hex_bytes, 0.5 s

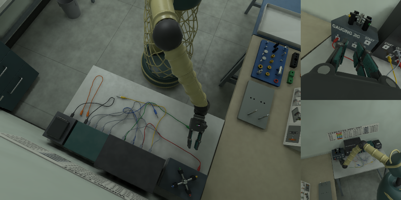R 260 1059 97, -21 34 -92, -98 0 22, 27. Base. Camera 1175, 2 95 32, 100 -2 0

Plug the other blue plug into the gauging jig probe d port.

6EFBF653CAED8116F5C27800800800
